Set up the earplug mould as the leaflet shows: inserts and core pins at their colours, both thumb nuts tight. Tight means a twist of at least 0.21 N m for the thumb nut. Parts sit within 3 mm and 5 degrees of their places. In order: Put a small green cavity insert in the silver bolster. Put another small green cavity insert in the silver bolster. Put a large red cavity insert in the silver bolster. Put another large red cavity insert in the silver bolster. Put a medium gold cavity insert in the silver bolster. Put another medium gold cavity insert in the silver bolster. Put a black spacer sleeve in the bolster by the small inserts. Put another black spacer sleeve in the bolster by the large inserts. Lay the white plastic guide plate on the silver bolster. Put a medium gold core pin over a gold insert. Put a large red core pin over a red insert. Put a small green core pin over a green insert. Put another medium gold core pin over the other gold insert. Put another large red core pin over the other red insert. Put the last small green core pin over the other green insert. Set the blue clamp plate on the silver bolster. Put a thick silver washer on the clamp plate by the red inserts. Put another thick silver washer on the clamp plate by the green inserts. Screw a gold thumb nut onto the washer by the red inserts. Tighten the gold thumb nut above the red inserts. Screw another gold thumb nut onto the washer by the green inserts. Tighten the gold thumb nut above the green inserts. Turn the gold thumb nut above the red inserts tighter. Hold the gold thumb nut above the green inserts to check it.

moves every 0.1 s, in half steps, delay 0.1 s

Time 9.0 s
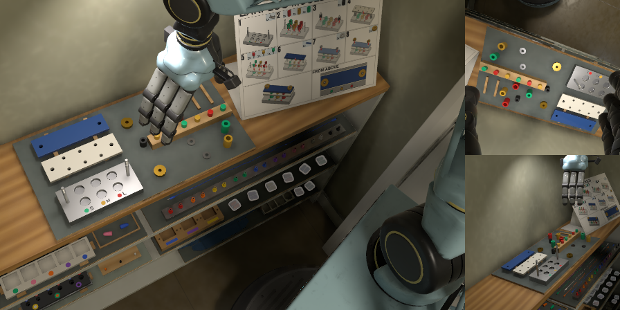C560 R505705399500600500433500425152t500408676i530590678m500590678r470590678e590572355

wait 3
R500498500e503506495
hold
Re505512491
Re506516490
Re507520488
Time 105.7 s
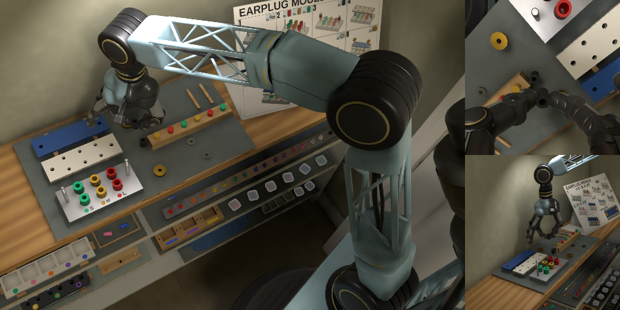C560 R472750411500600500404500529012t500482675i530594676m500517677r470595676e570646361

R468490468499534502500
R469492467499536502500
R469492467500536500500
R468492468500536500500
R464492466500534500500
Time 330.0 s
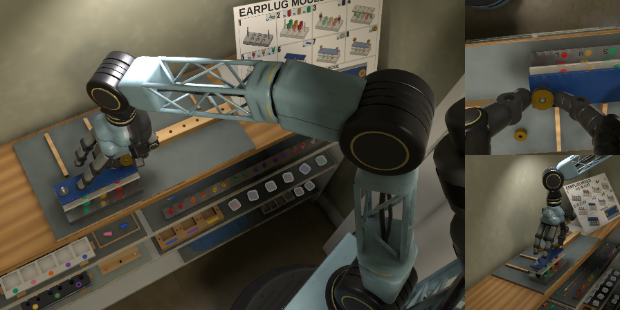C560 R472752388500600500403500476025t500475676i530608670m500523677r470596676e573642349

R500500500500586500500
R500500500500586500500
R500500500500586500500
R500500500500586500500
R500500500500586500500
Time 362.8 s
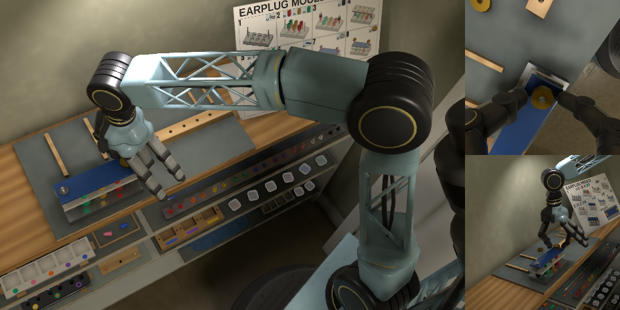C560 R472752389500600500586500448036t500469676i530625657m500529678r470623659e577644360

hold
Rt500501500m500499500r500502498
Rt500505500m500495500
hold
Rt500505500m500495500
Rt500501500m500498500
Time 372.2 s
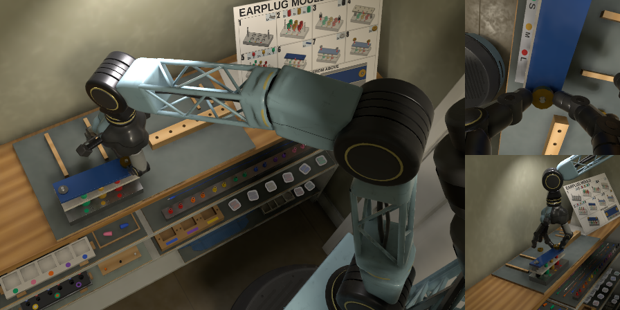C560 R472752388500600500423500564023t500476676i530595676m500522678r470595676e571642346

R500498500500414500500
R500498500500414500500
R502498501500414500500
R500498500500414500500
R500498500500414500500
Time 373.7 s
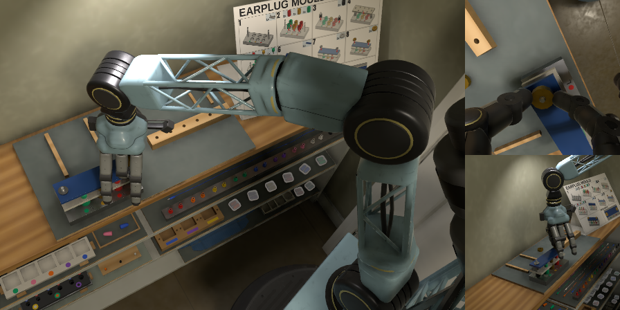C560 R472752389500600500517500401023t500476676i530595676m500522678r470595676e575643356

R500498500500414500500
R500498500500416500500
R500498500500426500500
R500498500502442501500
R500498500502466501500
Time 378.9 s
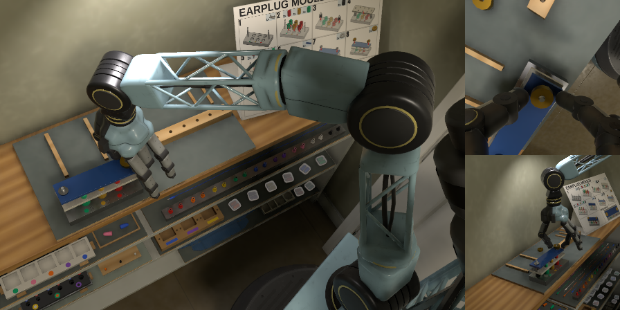C560 R472752389500600500585500448036t500469676i530606671m500528678r470606671e577643359

Ri500515489r500515489
Ri500513490r500513490
R500500500500512500500i500509493r500510492
R500500500500530500500i500506496
R500500500500552500500
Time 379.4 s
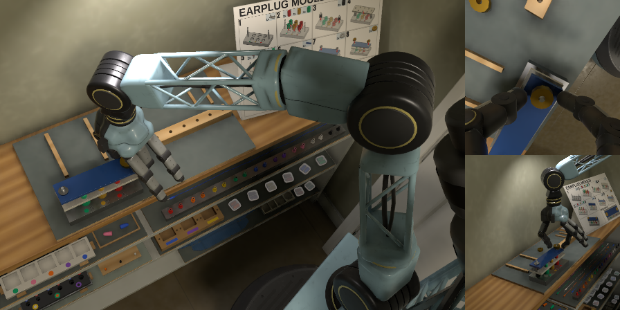C560 R472752389500600500580500439037t500469676i530623658m500529678r470623658e577643359

R500500500500570500500
R500500500500582500500r500501499
R500500500500584500500
R502500501500584500500
R502500501500584500500
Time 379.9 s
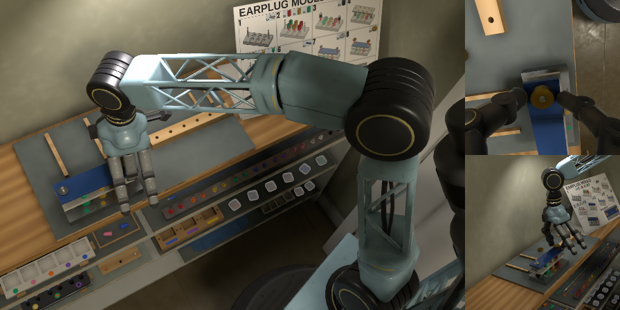C560 R472752389500600500518500402037t500469676i530624657m500529678r470624657e575643355

R500500500500584500500
R500500500500584500500
R500500500500584500500
R500498500500584500500
R500498500500584500500
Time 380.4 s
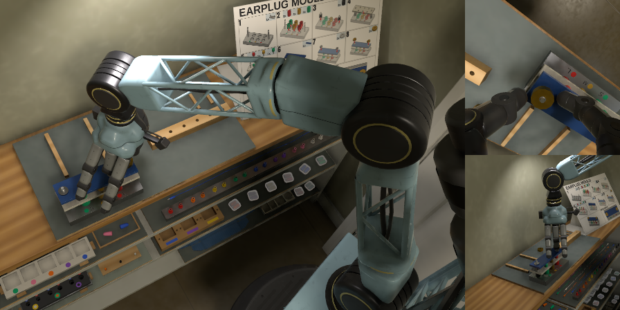C560 R472752389500600500442500418037t500469676i530624657m500529678r470625657e574642352

R500500500500584500500
R501500498500584500500
R500500500500584500500
R500498500500584500500
R500500500500584500500
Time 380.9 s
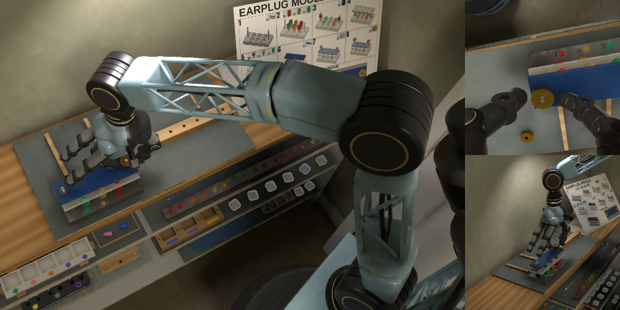C560 R472752388500600500401500484037t500469676i530624657m500529678r470625657e573642349

R500500500500578500500
R500500500500562500500
R502500501500542500500
R501500498500520500500
hold
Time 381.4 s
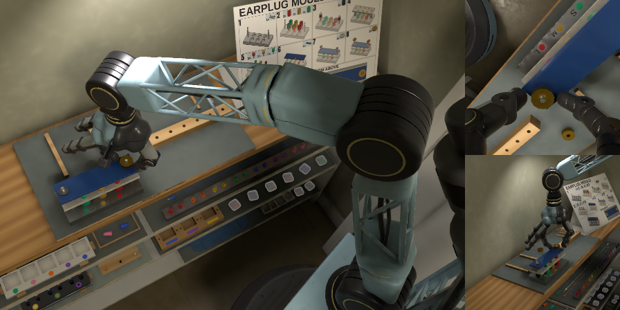C560 R472752388500600500406500533037t500469676i530624657m500529678r470625657e572642347

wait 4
R502500501
hold
hold
hold
Rt500503500m500497500
Rt500505500m500495500
Rt500505500m500495500
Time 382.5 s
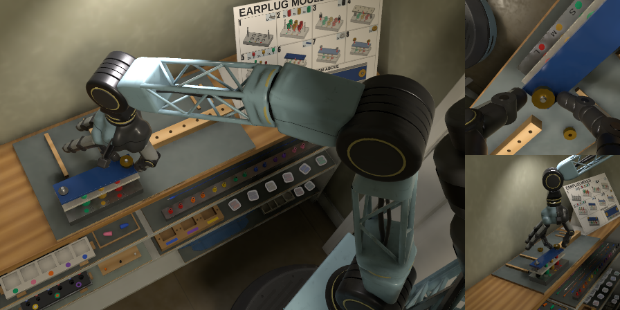C560 R472752388500600500406500533035t500469676i530624657m500528678r470625657e572642347

Rt500505500m500495500
Rt500501500m500497499
Rt500507498i500498502m500488496r500496503
Rt500513495i500494505m500477491r500493506
Rt500517493i500493506m500472488r500492506
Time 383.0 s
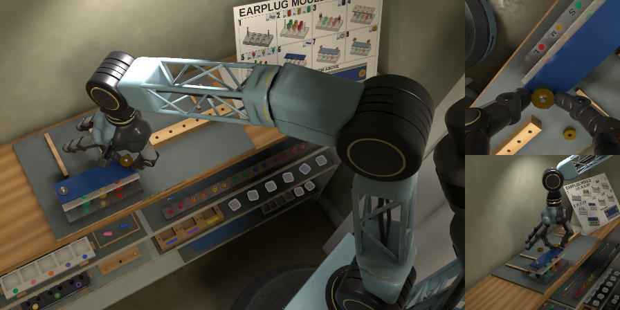C560 R472752388500600500406500533025t500475675i530623659m500523678r470621659e572642347

Ri500492506m500474489r500492506
Rt500516494i500492506m500473489r500492506
R500498500500490500500i500492506r500492505
R500498500500472500500i500492505r500492505
R500500500500450500500i500492505r500492505
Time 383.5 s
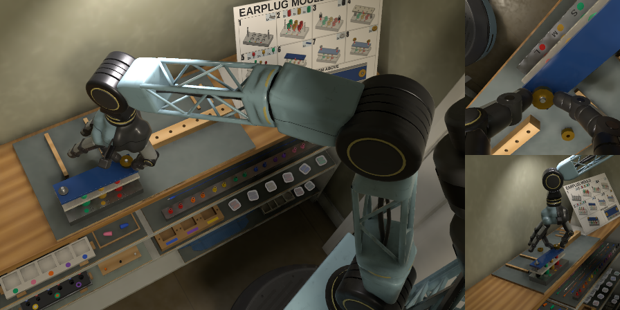C560 R472752388500600500403500524024t500476675i530611668m500523678r470609668e572642347

R500500500500430500500i500492505r500493504
R500498500500420500500i500492505r500493504
R500500500500416500500i500493504r500493504
R500500500500416500500
R500500500500416500500r500494503
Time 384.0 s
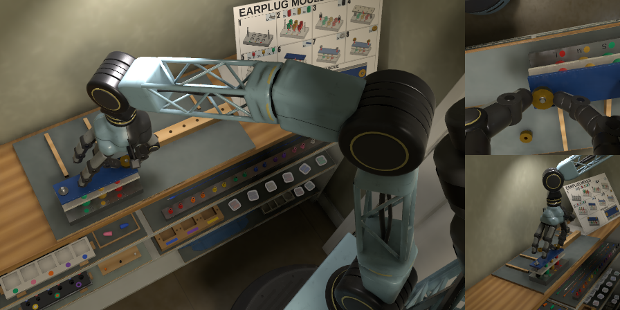C560 R472752389500600500412500453024t500476675i530600674m500523677r470599674e573642350

R500500500500416500500
R500500500500414500500i500498501m500474490r500496502
R500500500500414500500
R500500500501416498500
R500500500501416498500
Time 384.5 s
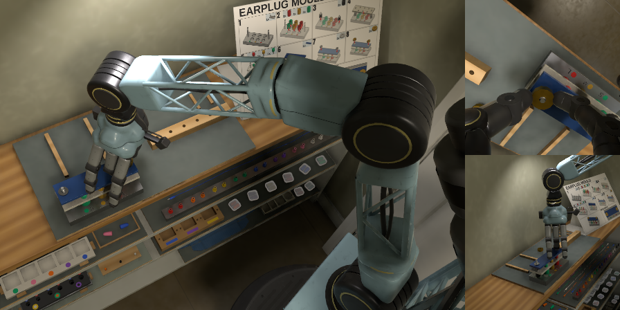C560 R472752389500600500472500404024t500476675i530598675m500523678r470595676e574642353

R500500500500416500500
R500500500500416500500
R500500500500416500500t500515495i500499500m500475490
R500500500500416500500
R500498500500416500500i500499500
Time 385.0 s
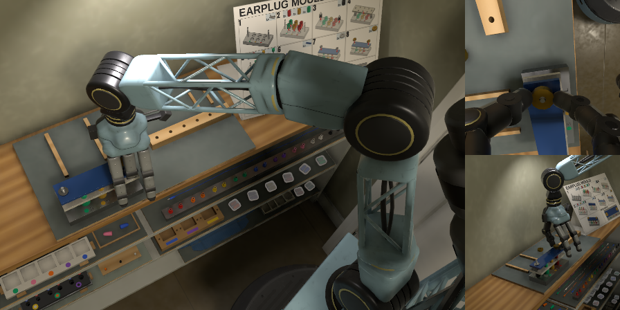C560 R472752389500600500549500413024t500476675i530597676m500522678r470594676e576643357

R500498500500420500500i500498501
R502500501500434500500
R500500500500454500500
R500500500500478500500t500515495i500499500m500476491
hold
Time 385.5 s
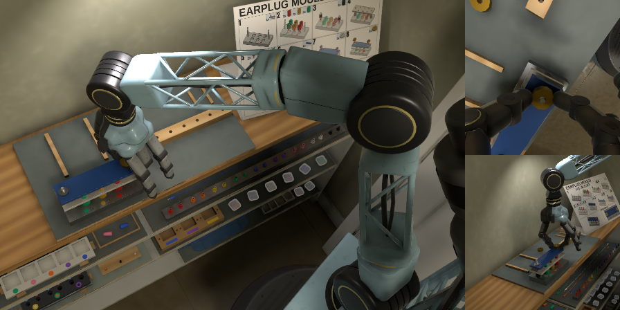C560 R472752389501600500586500448024t500475675i530595677m500522678r470594676e577644360

hold
Rt500512496m500480493
Rt500505498m500491497
Rt500499500m500499500
Rm500501500
Rt500499500
Rm500501500
Rt500498500m500502500
Rt500494500i500507497m500506500r500507497
Rt500491500i500516491m500507500r500518490
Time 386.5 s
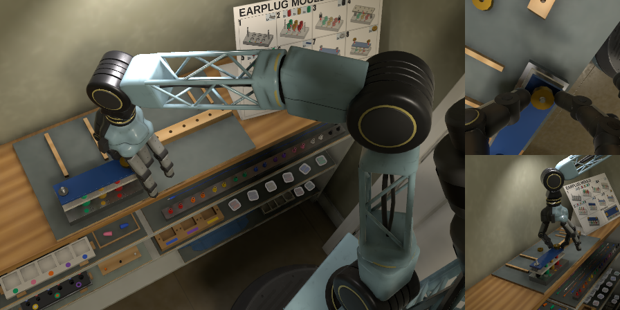C560 R472752389500600500585500448031t500472675i530595676m500526678r470595676e577644360

Rt500494500i500517491r500520489
Ri500516490r500518488
Ri500514490r500514489
Ri500512490r500510492
Ri500509493
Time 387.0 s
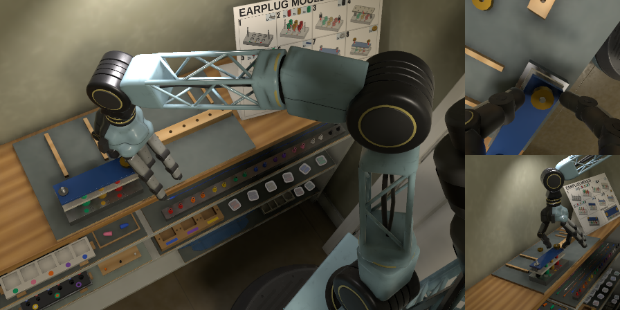C560 R472752389500600500585500448043t500466675i530619661m500532678r470621660e577644360

Rr500503497
Ri500502498r500501499
hold
hold
R500492500500502500500i500501499
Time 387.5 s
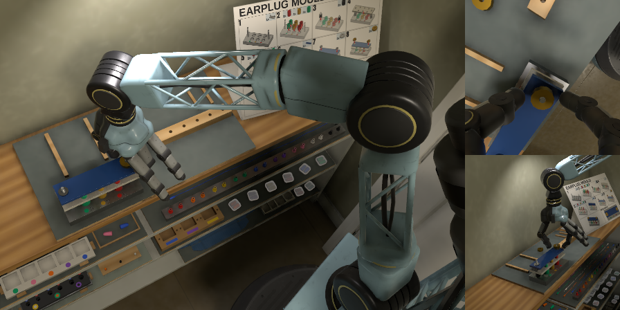C560 R472752389500600500585500448043t500466675i530624657m500532678r470625657e577644360

R500482500500506500500
R500474500500510500500
R502474501500514500500
R500480507500520500500
R499488516500526500500
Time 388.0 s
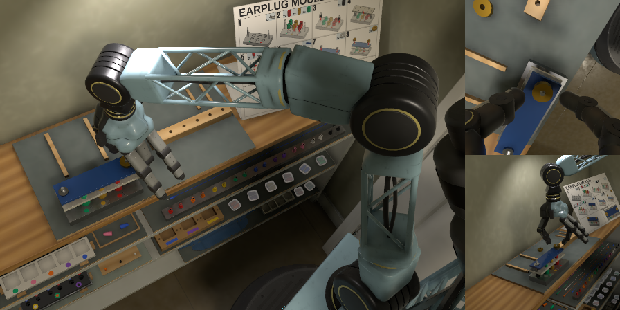C560 R472746390500600500579500439043t500466675i530625657m500532678r470625657e578643358

R497498524500532500500
R499502528500536500500
R499504528500536500500
R499504528500536500500
R499504528500538500500
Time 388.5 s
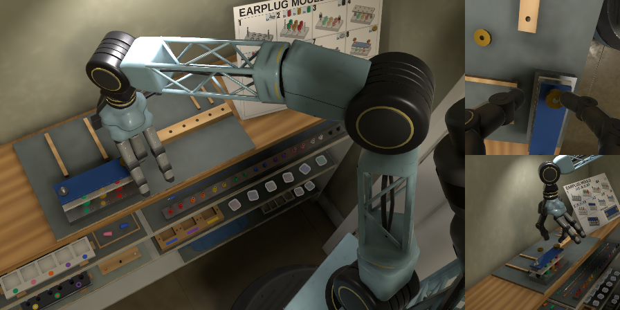C560 R472747397500600500555500417043t500466675i530625657m500532678r470625657e576644360

R497504528500538500500
R497506528500536500500
R496508530500536500500
R497508531502536501500
R497506528502536501500
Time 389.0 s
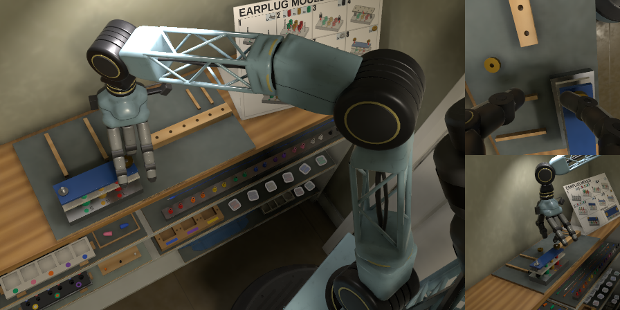C560 R471748405500600500523500403043t500466675i530625657m500532678r470625657e573645362

R497508528500538500500
R496508530500538500500
R497508531500536500500
R497506528500536500500
R496508530500536500500
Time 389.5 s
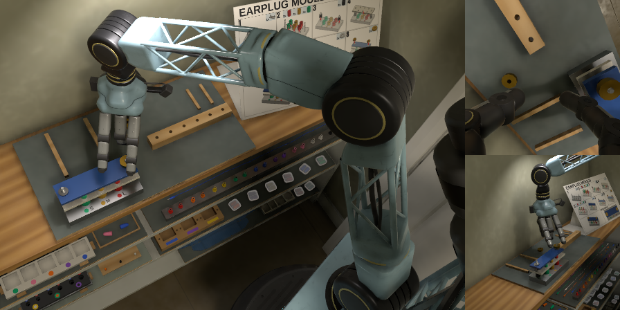C560 R470750413500600499488500401043t500466675i530625657m500532678r470625657e570648365

R495508532500536500500
R496508533502536501500
R497508528502536501500
R496512526500538500500
R495518523500538500500
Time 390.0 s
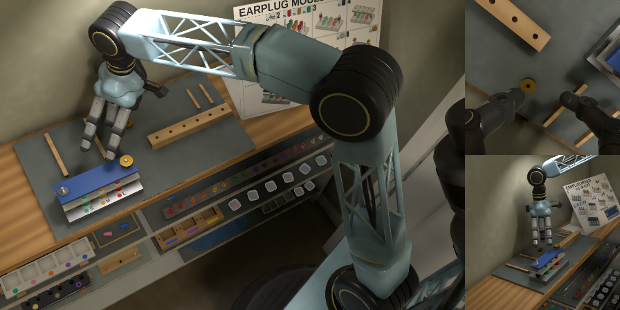C560 R469753420500600499454500411043t500466675i530625657m500532678r470625657e566650368

R496522521500536500500
R496520518500534500500
R495520520502532501500
R496524518502528501500
R499528513500516500500
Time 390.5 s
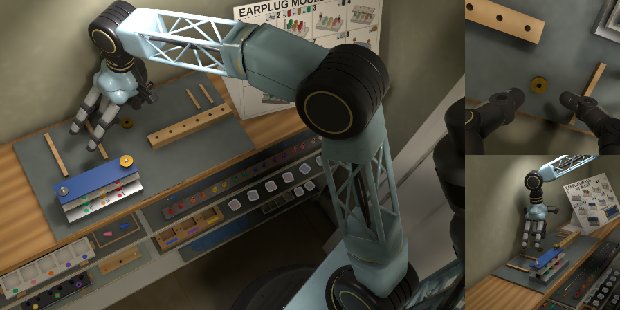C560 R468759426500600500429500430043t500466675i530625657m500532678r470625657e562653370

R499532509
R499526506
R501518503
hold
R500502500
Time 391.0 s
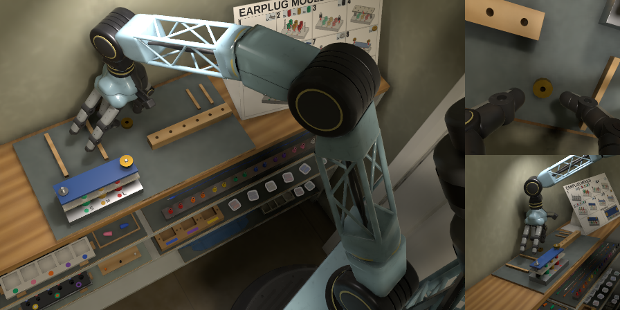C560 R467765427500600499428500431043t500466675i530625657m500532678r470625657e560654372

hold
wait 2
R500504500
R500508500
R500512500
R500514500
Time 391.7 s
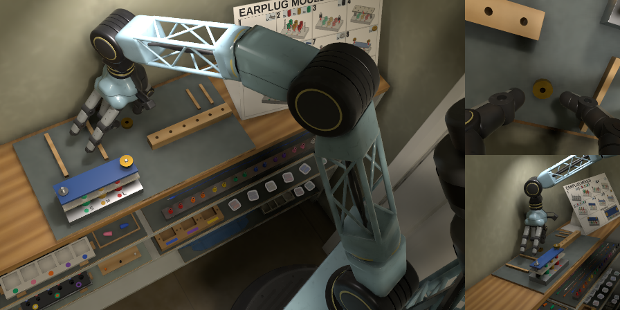C560 R467766427500600499428500431043t500466675i530625657m500532678r470625657e559655372

R500516500
R501516498
R501512498
R500510500
R500508500
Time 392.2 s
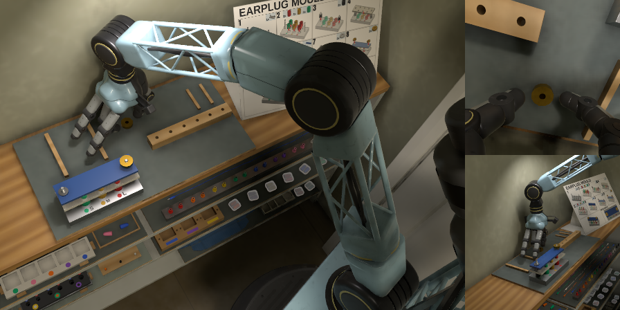C560 R467770427500600499428500431043t500466675i530625657m500532678r470625657e559656373

R500506500
R500504500
R500504500
hold
hold
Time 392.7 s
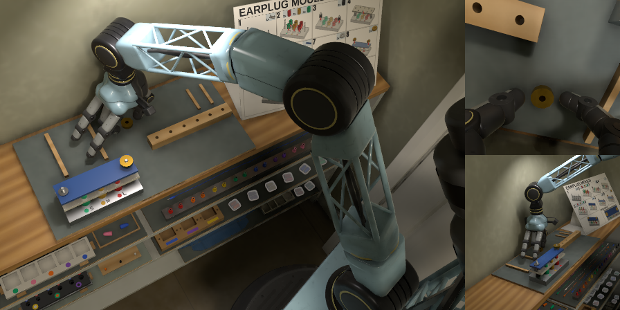C560 R467771427500600499428500431043t500466675i530625657m500532678r470625657e558656373

Rt500503500m500497500
Rt500506500m500493500
Rt500510500m500490500
Rt500503500i500499501m500494499r500499501
R500498500t500512497i500496504m500482494r500494505
R500494500t500520493i500493506m500471487r500493506
R500488500t500522492i500492506m500470487r500493506
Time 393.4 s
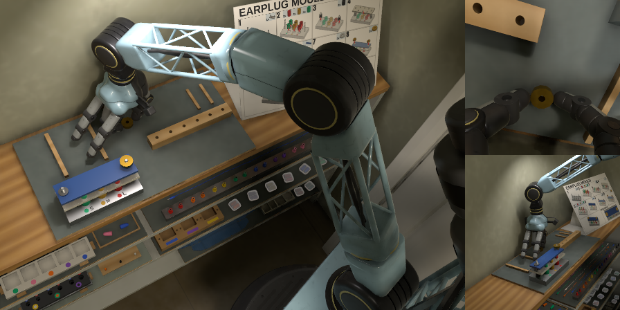C560 R467771427500600499428500431025t500473675i530623658m500522677r470622659e558656373

R500482500i500492506r500492506
R500476500i500492506r500492506
R500472500t500520492i500492505m500471487r500492506
R500474500i500492505r500492505
R500478500i500492505m500471488r500492505
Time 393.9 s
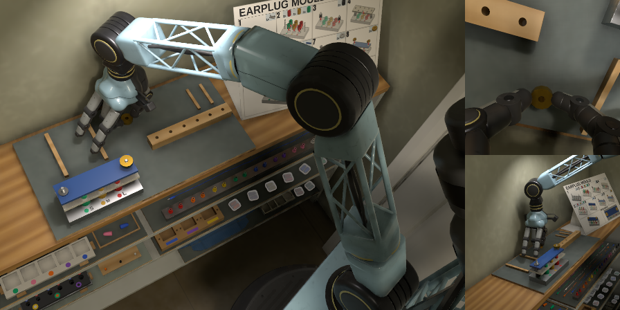C560 R467765427500600499428500431023t500475675i530610668m500521676r470611668e560654372

R500484500i500492505r500493504
Ri500492505r500493504
R500498500i500491504r500494503
Rt500519493i500493503m500472488r500495503
hold
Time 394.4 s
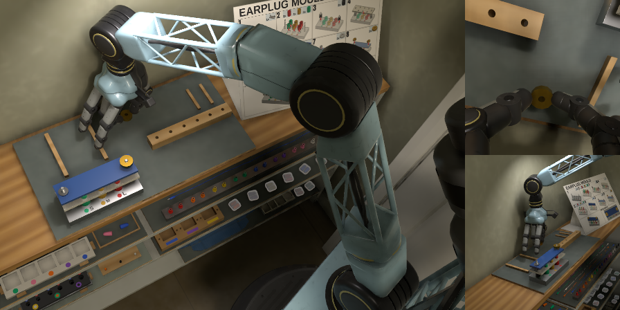C560 R467763427500600499428500431023t500475675i530598675m500521677r470600674e560654371

R500494496500496500500t500518494i500498501m500474489r500497501
R496486488500490500500r500499500
R492474479500482500500t500517494m500475490r500499500
R490466470500472500500r500497501
R489464465500468500500
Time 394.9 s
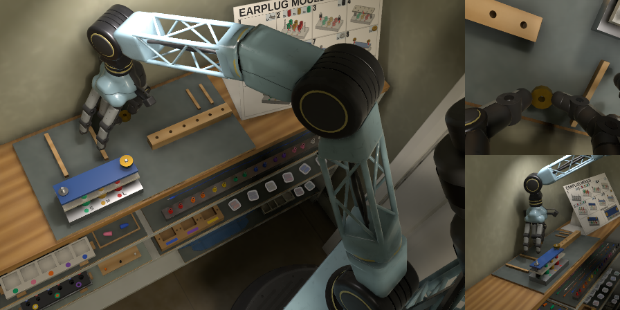C560 R466759424500600499435500424023t500475675i530595676m500521677r470597675e562653370

R487468464500466500500t500516494m500476490
R484478464500466500500m500477490r500499500
R484484464500464500500m500477491
R484486464500464500500
R483486466500464500500
